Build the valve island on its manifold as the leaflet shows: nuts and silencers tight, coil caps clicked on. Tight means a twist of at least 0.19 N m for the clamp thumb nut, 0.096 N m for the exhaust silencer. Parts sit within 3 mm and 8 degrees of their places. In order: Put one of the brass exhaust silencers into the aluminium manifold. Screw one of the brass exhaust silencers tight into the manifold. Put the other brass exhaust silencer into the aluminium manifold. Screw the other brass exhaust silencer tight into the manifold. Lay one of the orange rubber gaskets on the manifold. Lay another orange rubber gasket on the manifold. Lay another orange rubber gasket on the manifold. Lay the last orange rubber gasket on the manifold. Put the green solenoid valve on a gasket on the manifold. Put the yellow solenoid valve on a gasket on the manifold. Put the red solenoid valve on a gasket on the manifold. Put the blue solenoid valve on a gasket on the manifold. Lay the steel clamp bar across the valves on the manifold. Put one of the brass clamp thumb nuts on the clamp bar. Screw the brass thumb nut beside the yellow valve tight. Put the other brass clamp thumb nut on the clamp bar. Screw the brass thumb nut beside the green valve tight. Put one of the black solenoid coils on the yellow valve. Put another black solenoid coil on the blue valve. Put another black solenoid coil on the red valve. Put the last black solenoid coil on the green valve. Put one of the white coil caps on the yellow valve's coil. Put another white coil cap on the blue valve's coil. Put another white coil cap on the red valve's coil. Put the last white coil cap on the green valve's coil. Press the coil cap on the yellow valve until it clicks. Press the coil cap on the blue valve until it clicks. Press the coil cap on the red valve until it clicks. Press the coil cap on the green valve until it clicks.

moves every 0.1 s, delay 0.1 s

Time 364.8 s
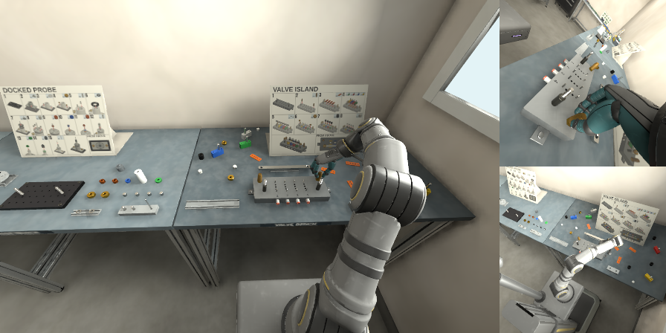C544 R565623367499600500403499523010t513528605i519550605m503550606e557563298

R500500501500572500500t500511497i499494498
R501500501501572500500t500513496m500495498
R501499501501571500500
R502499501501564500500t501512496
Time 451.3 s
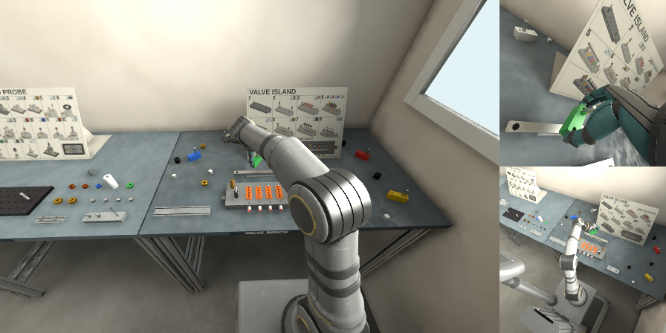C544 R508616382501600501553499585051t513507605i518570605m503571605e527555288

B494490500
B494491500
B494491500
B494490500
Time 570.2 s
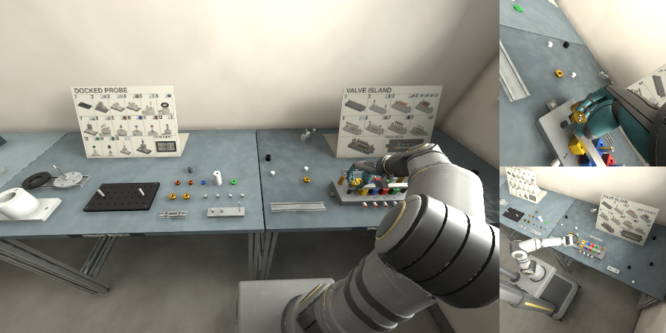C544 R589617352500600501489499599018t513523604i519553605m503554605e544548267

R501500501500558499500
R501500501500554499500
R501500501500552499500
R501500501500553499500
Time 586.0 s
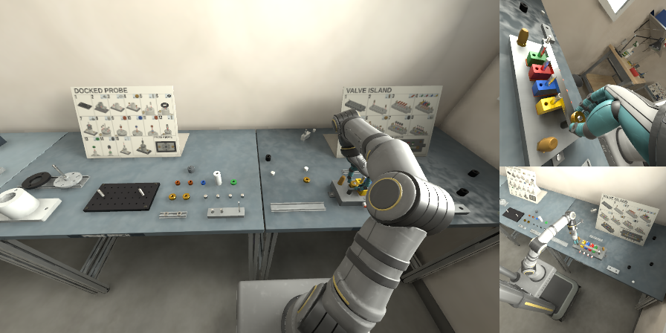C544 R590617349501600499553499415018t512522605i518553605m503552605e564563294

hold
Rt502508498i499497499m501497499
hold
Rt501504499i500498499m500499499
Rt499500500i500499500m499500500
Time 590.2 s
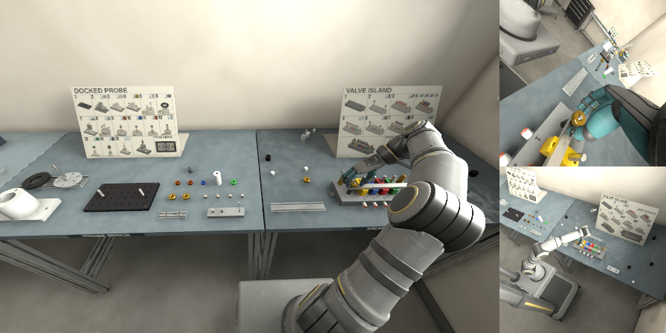C544 R588617350498600501400498499034t513516605i518562606m504562605e572565289

Rt500506500
Rt500505500i500494500m500495500
Rt500505500i500494500m500495500
Rt500505500i500494500m500495500
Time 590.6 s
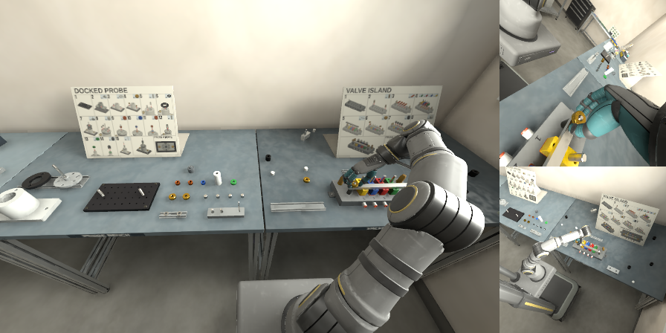C544 R588617350498600501400498499023t513521605i518557606m504557605e572565289

R500500500500502500500t500501500i499498500m500499500
R500500500500521500500t500505498i499496498m500499499
R499501501500543500500t501509497i499494497m500498498
R499500501500562500500t501512496i500493497m500497498
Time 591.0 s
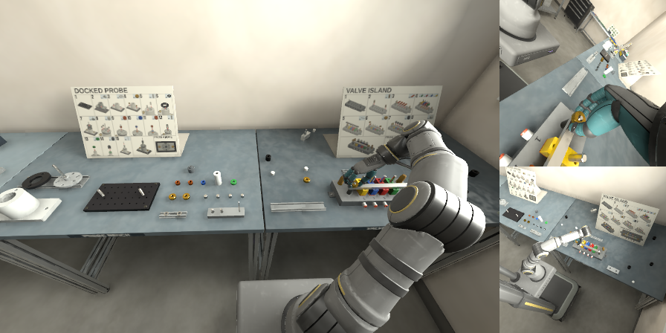C544 R588617350498600501400498504020t513522605i518554606m504556606e571564288

R499500501500569500500t501507498i500495499m500498499
R500499501500572500500t501509498
R500499502500572500500t501510498i499494499m500498500
R501499502500572500500t502511497i499493498
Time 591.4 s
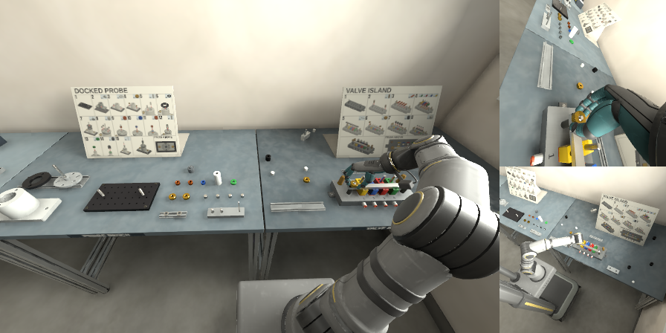C544 R588618351499600501430499571019t512523604i518554605m504555605e559553277

R501500502501571500500m500497499
R502500501501567500500
R502500501501562499500
R502499501500557499500
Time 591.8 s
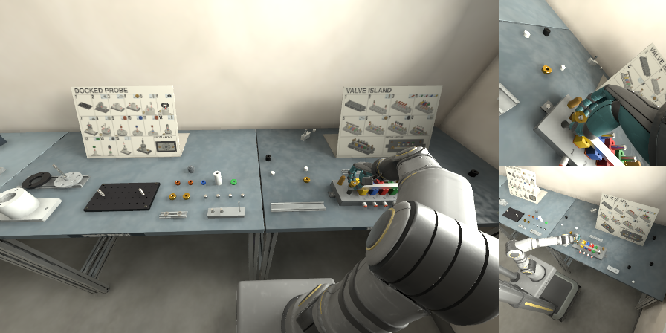C544 R589618352500600501504499600018t513524604i518554605m504555605e543548267

R501500501500554499500
R501500501501552500500t500509498
R501500501501552500500
R502500501500556500500
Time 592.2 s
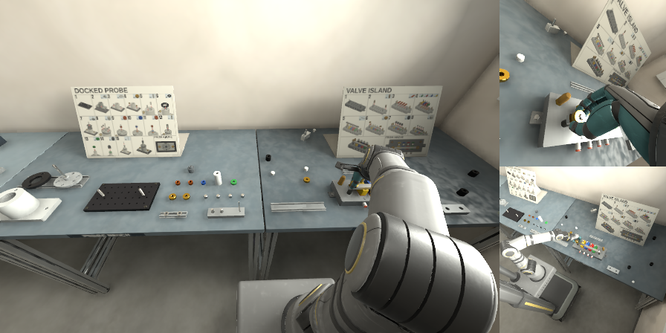C544 R590618351501600500563499578018t513524604i518555606m504555605e536548265

R502500501500561499500
R503499500500566498500e546508530
R503499500500570498500
R503499499500572499500
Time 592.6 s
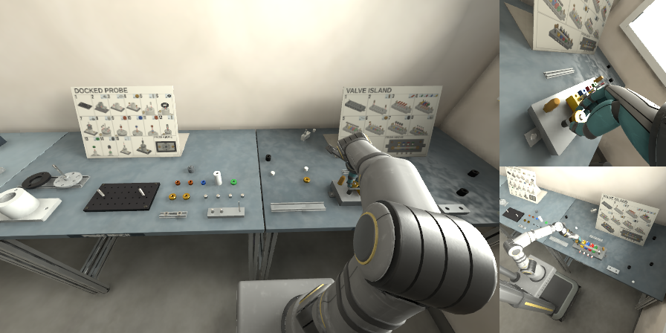C544 R590618351501600499599499512018t513524604i518554605m504555605e548550274

R502500499500573499500
R501500498499573500500
R500501498498568500500e527534548
R500501498498548500500
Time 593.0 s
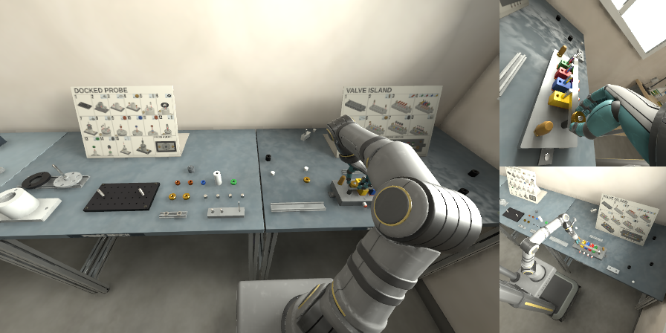C544 R590617350501600500582499443019t512523605i518553605m504555605e559557286

hold
hold
Rt502510498i499495499m500499500
Rt501510497i499494498
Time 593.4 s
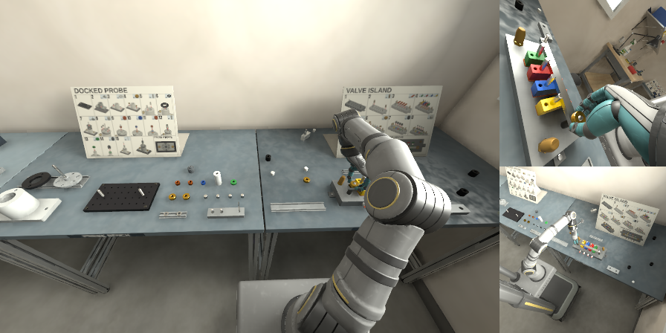C544 R590618350501600498552498414019t512523605i518553605m504554605e564563294

Rt501511497
R500500499t500505499i500497499
Rt500500501i501500500m500500499
Rt500499500i500501500m500501500
Rt500499500i500502500m500502500
Rt500498499i500503500m500503500
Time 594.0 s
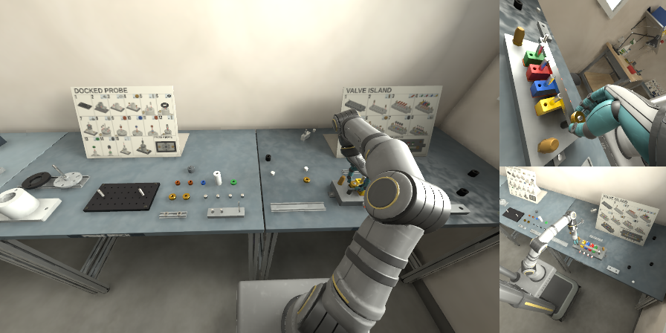C544 R590618349501600498551498414021t513521605i518554605m504555604e564563294

Rt500497499i500504500m500504500
Rt500494499i500507500m500506500
Rt500496500
Rt500498500
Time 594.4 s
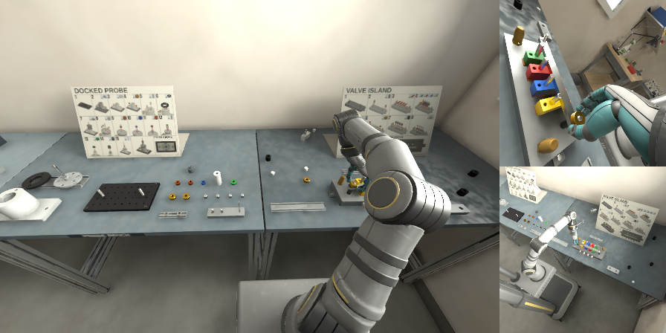C544 R590618349501600498552498414028t512518604i518559605m503559605e564563294

hold
R500500500500486500500
R500500501500464500500
R500499501500444500500
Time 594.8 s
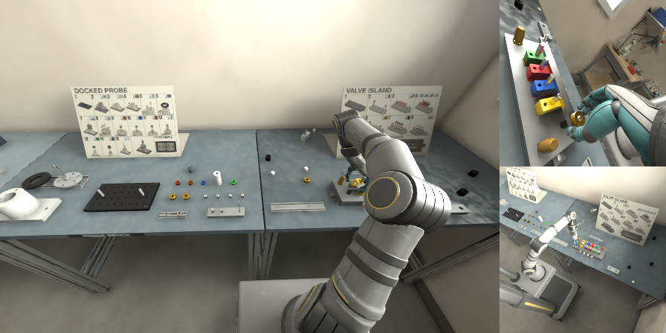C544 R590618349501600498554498416034t512516604i518562605m503562605e563563294

R499498501500434500500e474469452
R500498500500431500500
R499499500500430500500
R498500500500430500500
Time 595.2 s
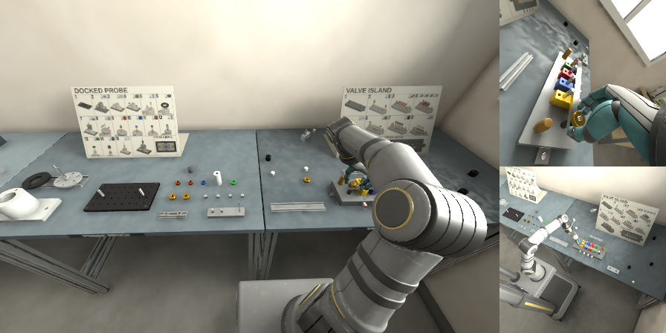C544 R591618350501600499595499469034t512516604i518562605m503562605e556553280

R498501500500431500500
R499500500501435500500
R501499501501441500500
R502498502502446500500m500501501
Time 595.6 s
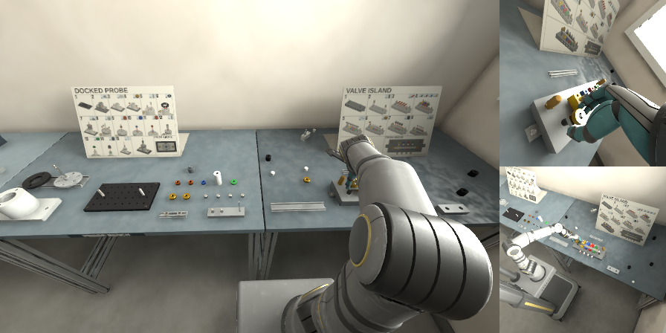C544 R590618351501600499588500547034t512516604i518563605m503562604e538548268

R502498502502449500500
R501498501502448500500
R501499501501446500500
R500499502501440500500
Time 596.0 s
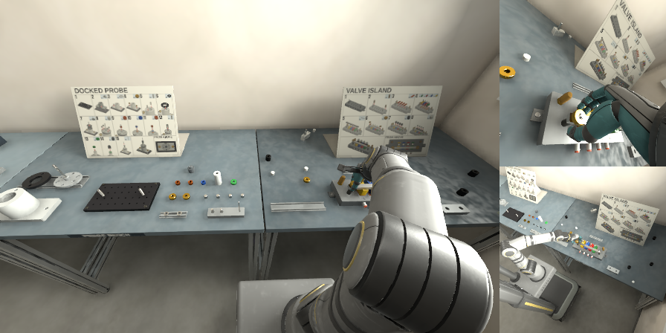C544 R589618351501600500545499589034t512516604i518563605m503563605e537548265

R500499502501440501500
R500499502502455501500
R500499501
R499499501501491501500
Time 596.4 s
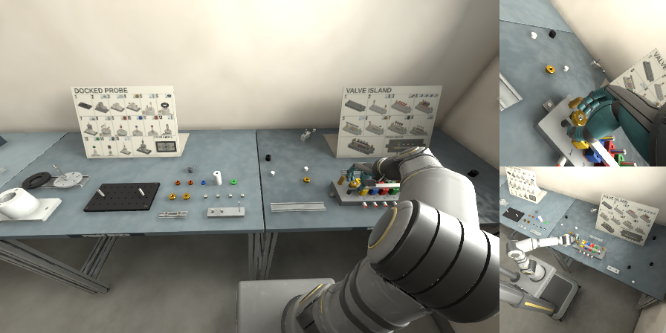C544 R589618351501600501482499598034t512516604i518563605m503563605e546549269

Rt500503500i500497500m500497500
Rt500504500i500495500m500495500
Rt500504500m500495500
Rt500504500i500495500m500495500
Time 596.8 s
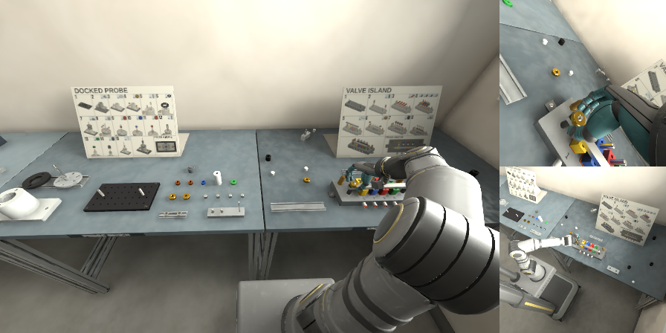C544 R589617352500600502475498597030t513518604i518560605m503560605e548549270

Rt500503500i500495500m500495500
Rt500503500i500495500m500495500
Rt500503500i500495500m500495500
Rt501500500i500499500m500499500
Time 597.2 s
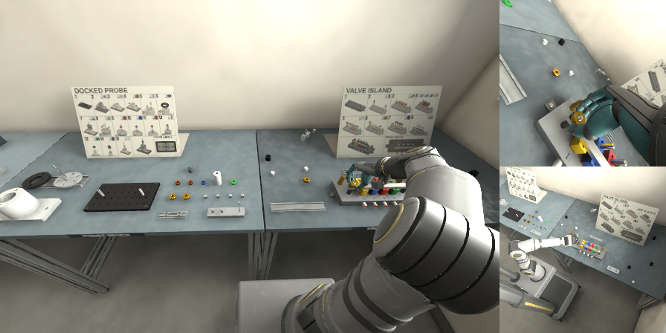C544 R589617352500600502475498597021t513521604i518555606m503555606e548549270

R501500500t500505499i499496499m500498499
Rt501511498i499494498m500497498
R501500500499505500500t501513497i499492497m500495498
R501500500499523500500i500492497
R501500501499543500500t500508498i500493498
R501500501500554500500t500509498i500492498
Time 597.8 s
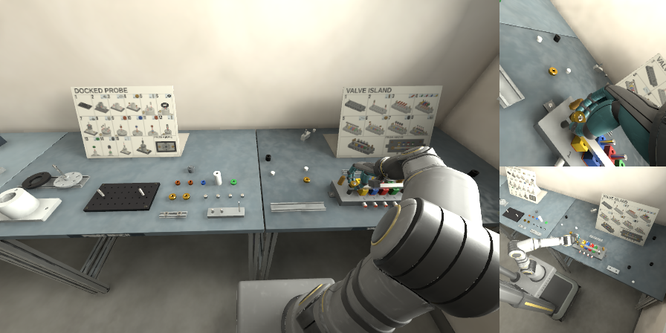C544 R589618351500600501488499599018t513523604i518554605m503554605e547549269

R501500501501555499500
R501500500501553499500t501510497m501495498
R501500500500551499500t501512497i499491497m501494498
R501500500500551500500i499490497
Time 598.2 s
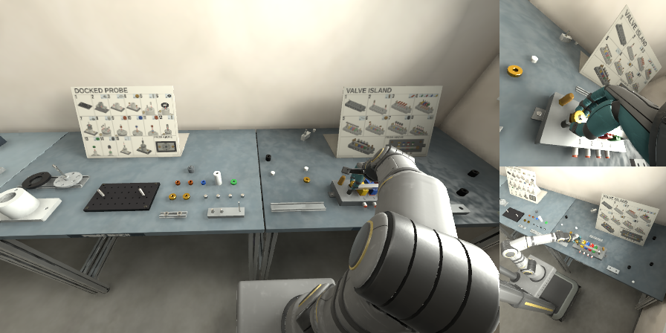C544 R590618351501600501548499587018t512524604i519554605m503554605e538548264

R502501501500554500500
R502500501500557499500t502512497
R502500500500561499500
R502499500500562498500
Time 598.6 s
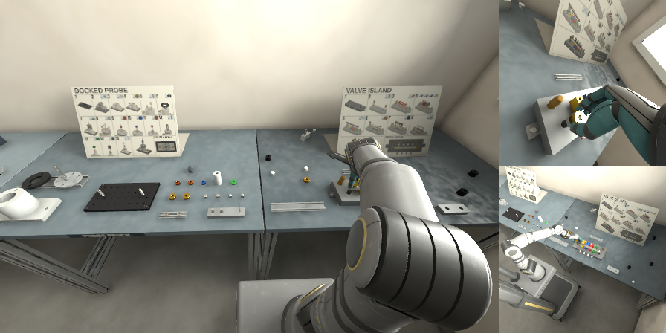C544 R590618351500600500590500543018t511524604i519553605m504554605e538548267

R502500499500548498500
R501500499500529498500
R501500499t505513497
hold
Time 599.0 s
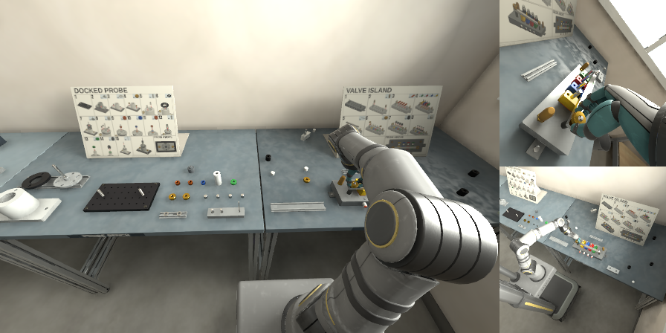C544 R590618351502600500600498494018t510523604i519552605m504554605e548550275

Rt507513496
hold
Rt504508498i499495499m500496499
Rt500502500i500499500m500499500
